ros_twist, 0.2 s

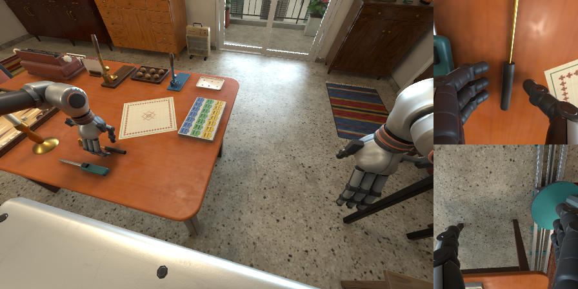R 418 -261 174, 0 0 -100, -100 1 0, 126, tips 0 -75 145, 23 74 147, 0 74 147, -23 74 147. L 425 555 37, 0 0 -100, 100 0 0, 46, tips 0 33 145, 23 -31 147, 0 -31 147, -23 -31 147. Base. Head 14 52. Camera 123 19 586, 60 15 -79, 25 -97 0

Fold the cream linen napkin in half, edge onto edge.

right_twist: {linear: {x: 0.000, y: 0.000, z: 0.000}, angular: {x: 0.00, y: 0.00, z: 0.00}}
right_gripper: {position: 0.126}
right_thumb: {thumb_x: 0.000, thumb_y: 0.000, thumb_z: 0.000}
right_index: {index_x: 0.000, index_y: 0.000, index_z: 0.000}
right_middle: {middle_x: 0.000, middle_y: 0.000, middle_z: 0.000}
right_ring: {ring_x: 0.000, ring_y: 0.000, ring_z: 0.000}
left_twist: {linear: {x: 0.003, y: -0.006, z: -0.022}, angular: {x: 0.00, y: 0.00, z: 0.00}}
left_gripper: {position: 0.046}
left_thumb: {thumb_x: 0.000, thumb_y: 0.000, thumb_z: 0.000}
left_index: {index_x: 0.000, index_y: 0.000, index_z: 0.000}
left_middle: {middle_x: 0.000, middle_y: 0.000, middle_z: 0.000}
left_ring: {ring_x: 0.000, ring_y: 0.000, ring_z: 0.000}
cmd_vel: {linear: {x: 0.000, y: 0.000}, angular: {z: 0.00}}
head: {pan: 0.00, tilt: 0.00}
